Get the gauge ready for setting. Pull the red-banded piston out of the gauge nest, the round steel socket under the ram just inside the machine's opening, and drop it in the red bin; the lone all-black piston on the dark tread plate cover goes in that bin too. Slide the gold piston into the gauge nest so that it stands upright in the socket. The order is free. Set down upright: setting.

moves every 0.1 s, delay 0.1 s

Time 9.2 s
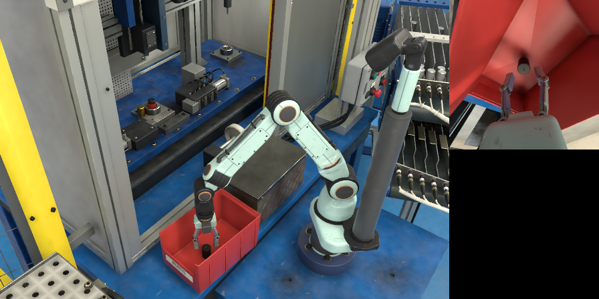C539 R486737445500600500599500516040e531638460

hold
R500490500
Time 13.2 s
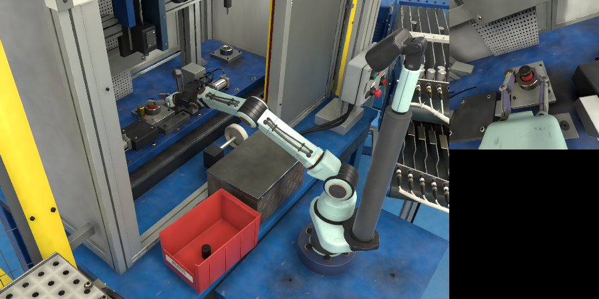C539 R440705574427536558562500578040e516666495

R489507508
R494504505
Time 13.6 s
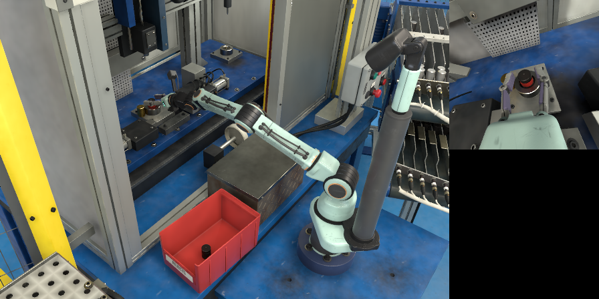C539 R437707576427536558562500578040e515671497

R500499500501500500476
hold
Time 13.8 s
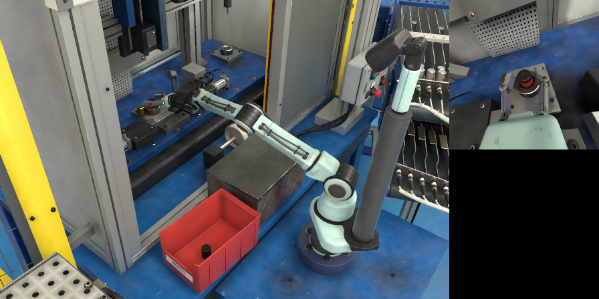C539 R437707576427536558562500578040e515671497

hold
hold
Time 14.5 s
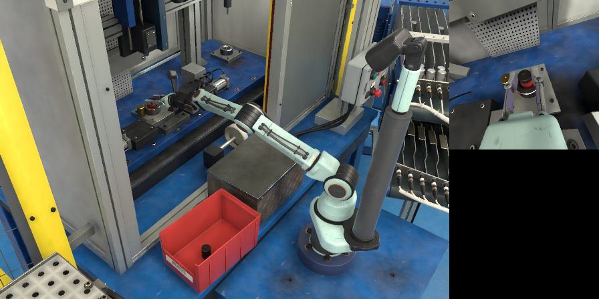C539 R437707576427536558562500578025e515671497

R500484500
R504478497
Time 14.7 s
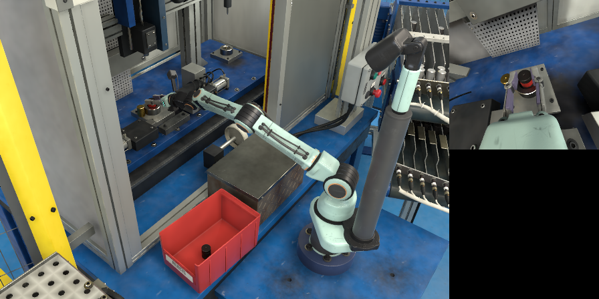C539 R437706576427536558562500578025e515671497

R510479492
R521483482
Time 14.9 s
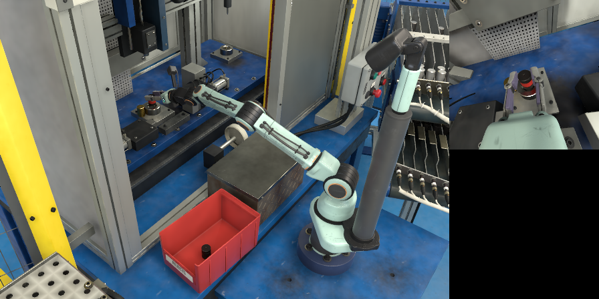C539 R438702575427536558562500578025e516669496

R532489473499500499500
R540495462497500497500
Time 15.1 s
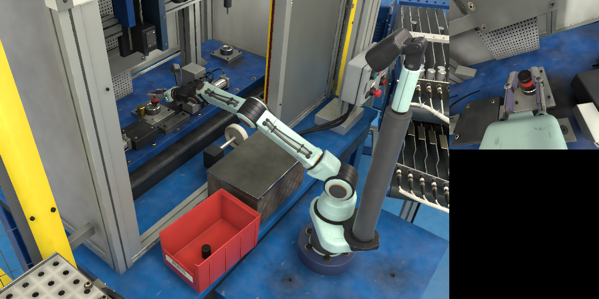C539 R442699572427536558562500578025e517663493

R544499455494500493500
R542501449491501490500
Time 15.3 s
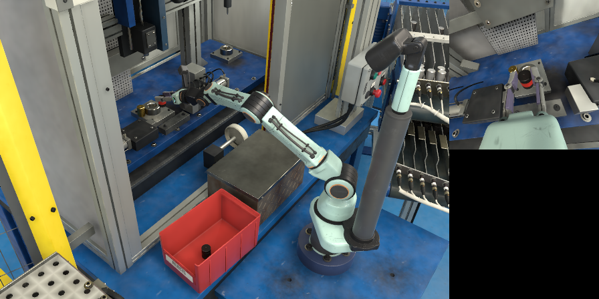C539 R451698563428540557562500578025e521651483

R539502445490501489500
R535502442489501488500
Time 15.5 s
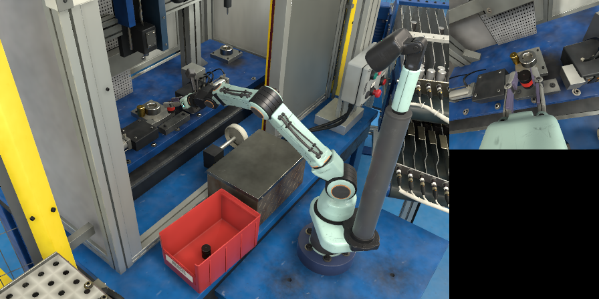C539 R457698556431546556563500578025e524647479

R532502440489501487500
R528502438488501486500
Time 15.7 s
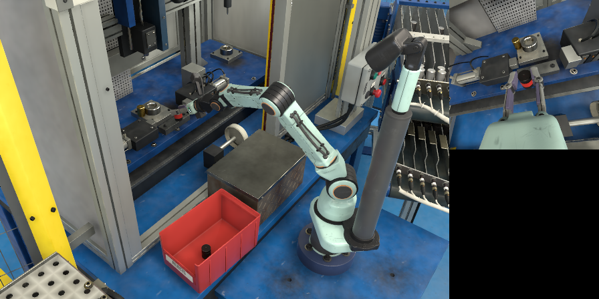C539 R465699543436556552563501577025e533637470

R526502437488501486500
R524502436488501486500
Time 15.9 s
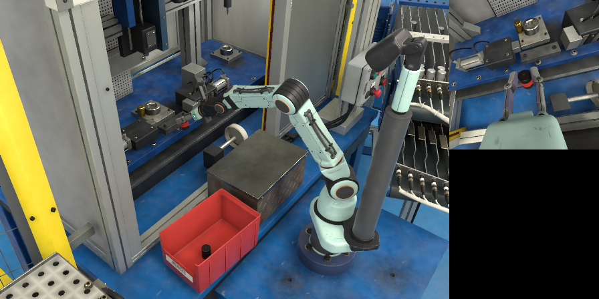C539 R468699534440563549564501577025e536635467

R523502436488502485500
R523502435487502485500
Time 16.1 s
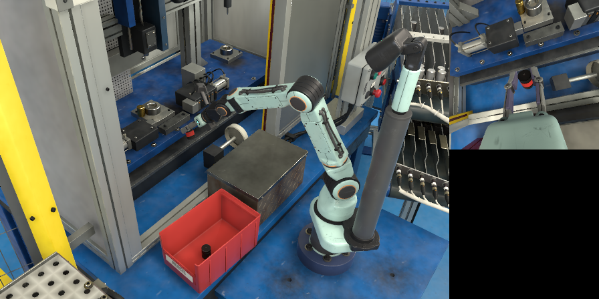C539 R474699520448573543565501576025e547629462

R523502435487502485500
R523501435487501486500
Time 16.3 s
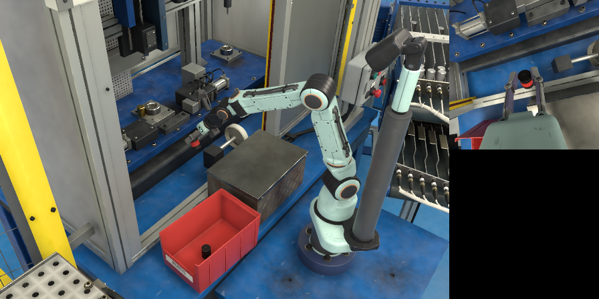C539 R477700511453579539566501576025e550628461

R523501436488501486500
R523501436488501486500
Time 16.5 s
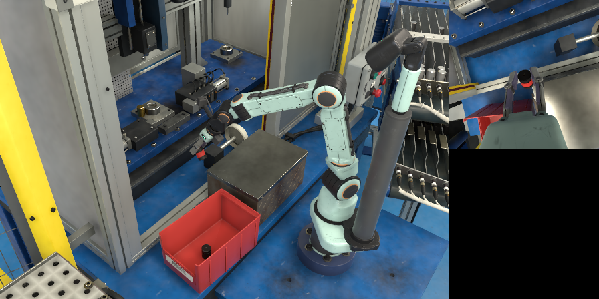C539 R481700500460586533566502575025e556626460

R523502436488502486500
R522503435489502486500
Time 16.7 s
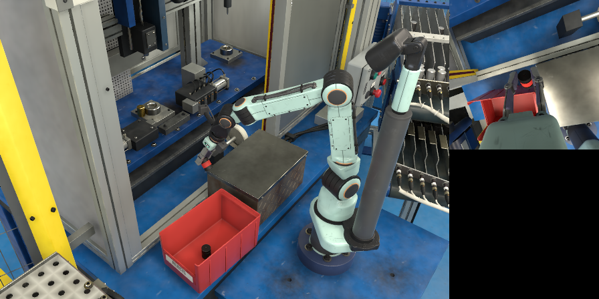C539 R485700488468591527567501575025e560625460

R522506436489502487500
R521516439490501487500
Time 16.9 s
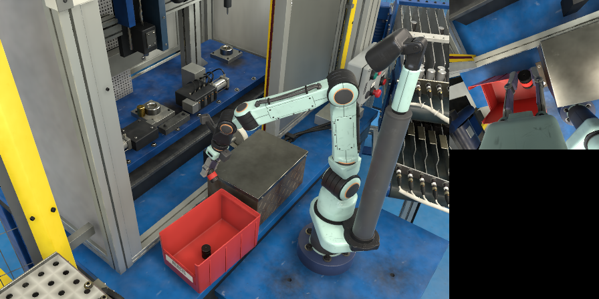C539 R490701474478596519568501574025e563625460

R520528445490501489500
R515543458493501491500
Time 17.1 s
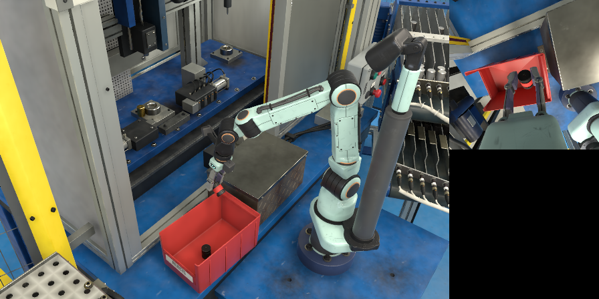C539 R494706463485598514568500573025e562625458

R511554471
R506559485498500497500
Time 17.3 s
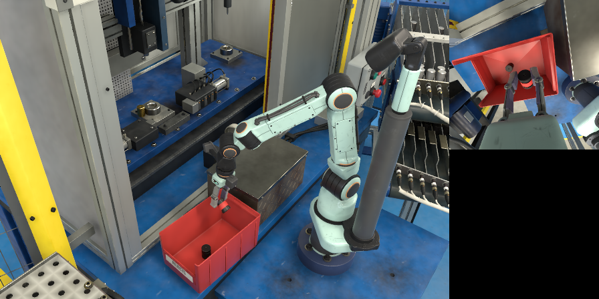C539 R496715457489599511569500573025e557626455

R503555494
R501544499
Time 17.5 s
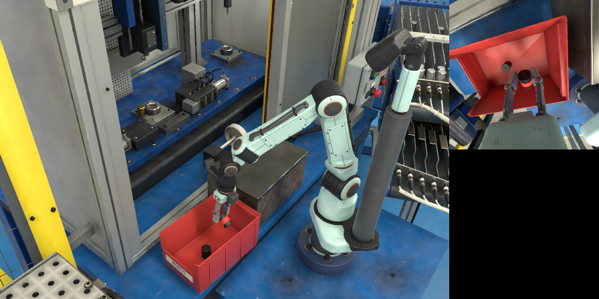C539 R497723456490599510569499573025e554627453

R500531500499500500515
R500516500
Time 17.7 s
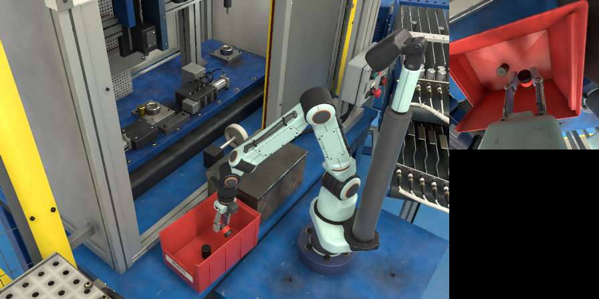C539 R497731456490599510568500573025e548630450

hold
R500501500
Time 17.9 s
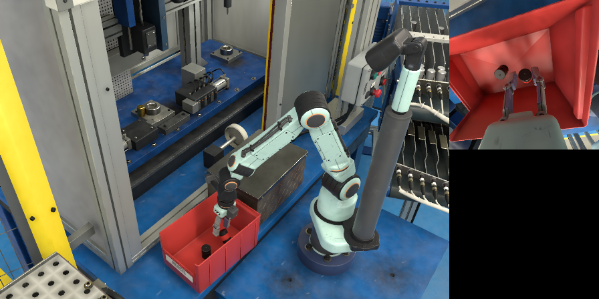C539 R497734456490599509568500573034e545632449

hold
hold
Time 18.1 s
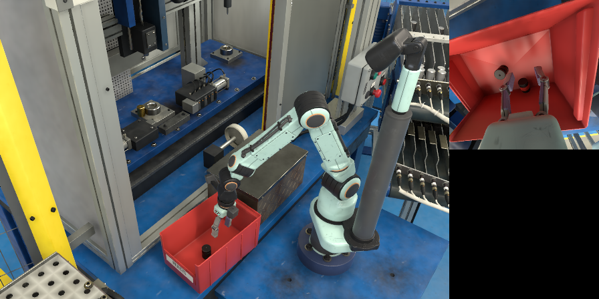C539 R497734456490599509568500573040e545632449

hold
hold
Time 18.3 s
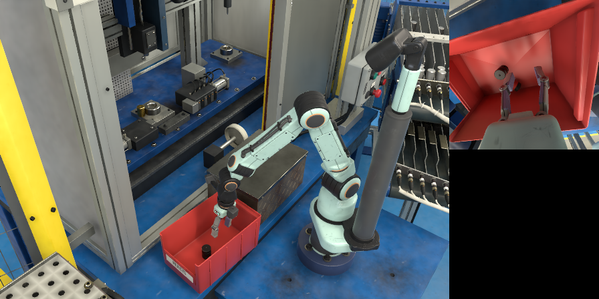C539 R497734456490599509568500573040e545632449

hold
hold
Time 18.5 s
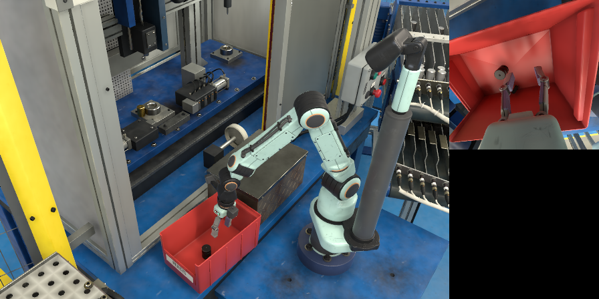C539 R497734456490599509568500573040e545632449

hold
hold
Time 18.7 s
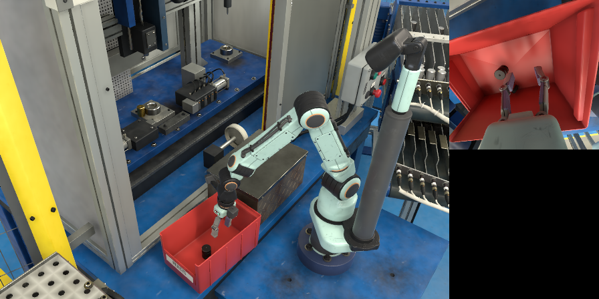C539 R497734456490599509568500573040e545632449

R500490500
R500478500
R499461501
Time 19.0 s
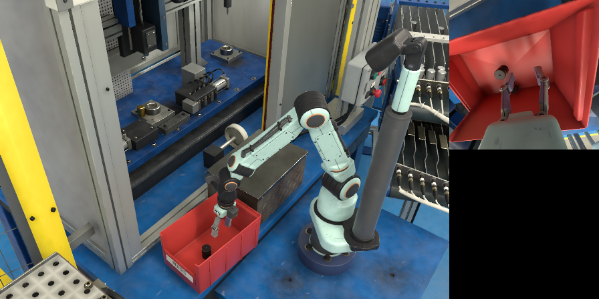C539 R497732456490599509568500573040e547630450

R498450503501500501500
R493445513503500503500
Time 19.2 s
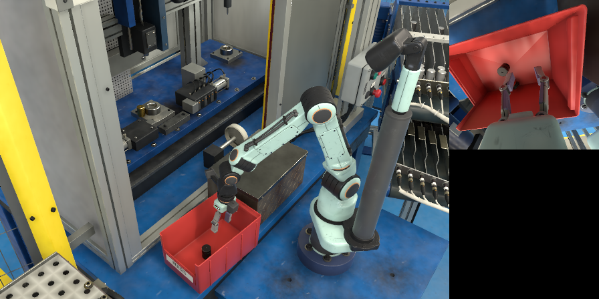C539 R497727456490599509568500573040e550629451

R488448525505500505500
R482459539507500508500
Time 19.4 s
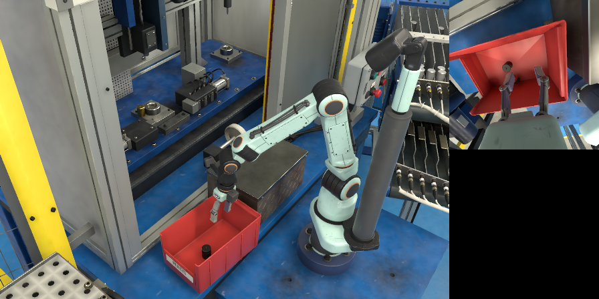C539 R495714459488599511568500573040e558626456

R478471549509499510500
R475484556511499512500
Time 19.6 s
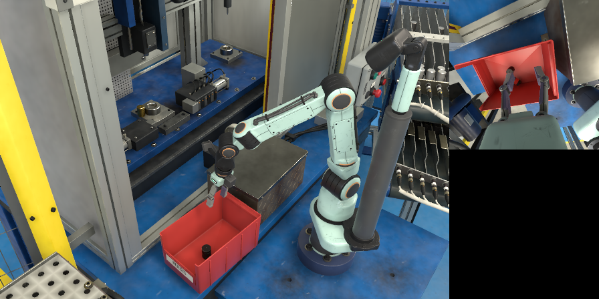C539 R493708464484598514568501573040e560626457

R473491559512499513500
R473496559513499514500
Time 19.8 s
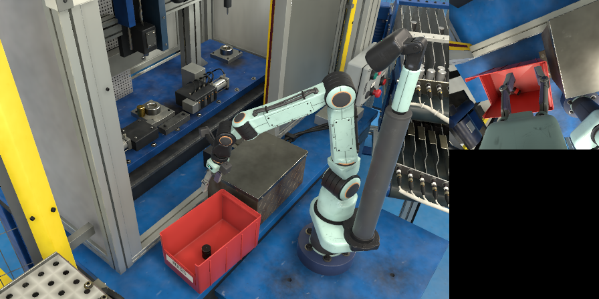C539 R488705473477595520568501574040e560625459

R472497559513498514500
R473498559513498515500
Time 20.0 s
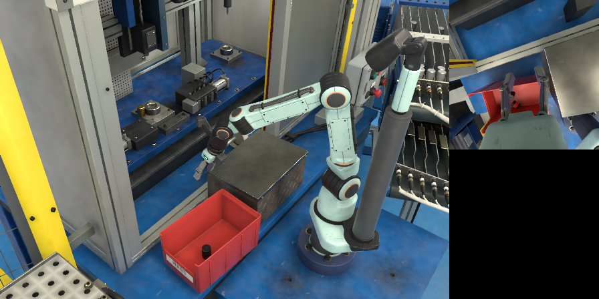C539 R484704484469591527567501574040e558626459

R472498559513498515500
R473498559513499516500
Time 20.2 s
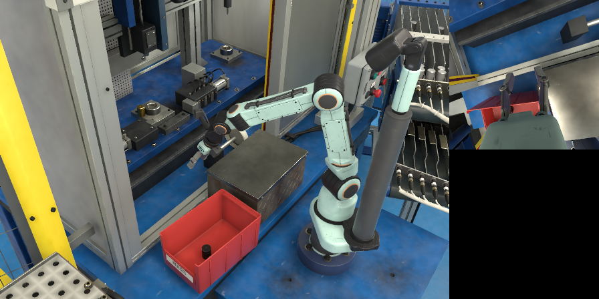C539 R478703495461586533566501575040e554627459

R472498559514499516500
R473498559514499516500
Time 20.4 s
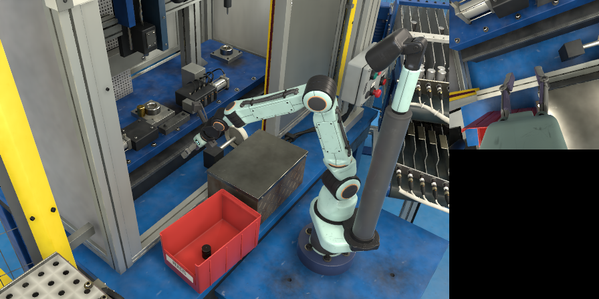C539 R474703505453579540565501576040e549628459

R472498558513498515500
R471499558512498515500
